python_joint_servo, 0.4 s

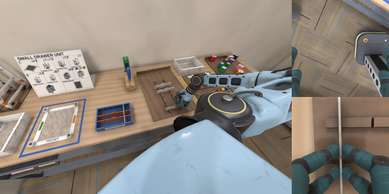R joints 75 121 -111 119 99 -51 13, 231 -459 839, 12 26 -96, 90 -43 0, 0, tips 19 -6 130, 19 7 130, -19 7 130, -19 -6 131. L joints 2 104 18 105 -71 105 -70, 377 425 1142, 0 0 -100, 0 -100 0, 112, tips 19 66 131, 19 -66 131, -19 -66 131, -19 66 131. Torso joints 711. Base. Head -41 53. Camera 107 -50 1403, 45 -40 -80, -66 -75 0
right.servo_j([1.304, 2.116, -1.932, 2.075, 1.732, -0.894, 0.227])
right.gripper.move(0.000)
right.move_thumb(0.019, -0.006, 0.130)
right.move_index(0.019, 0.007, 0.130)
right.move_middle(-0.019, 0.007, 0.130)
right.move_ring(-0.019, -0.006, 0.131)
left.servo_j([0.039, 1.808, 0.317, 1.841, -1.234, 1.840, -1.222])
left.gripper.move(0.112)
left.move_thumb(0.019, 0.066, 0.131)
left.move_index(0.019, -0.066, 0.131)
left.move_middle(-0.019, -0.066, 0.131)
left.move_ring(-0.019, 0.066, 0.131)
torso.move(0.711)
base.move(0.000, 0.000, 0.000)
head.move(-0.724, 0.921)

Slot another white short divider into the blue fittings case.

right.servo_j([1.330, 2.003, -1.740, 2.216, 1.713, -1.094, 0.304])
right.move_thumb(0.019, 0.008, 0.122)
right.move_index(0.019, -0.017, 0.116)
right.move_middle(-0.019, -0.017, 0.116)
right.move_ring(-0.019, 0.019, 0.115)
left.servo_j([0.033, 1.816, 0.320, 1.837, -1.229, 1.837, -1.224])
torso.move(0.710)
head.move(-0.721, 0.920)
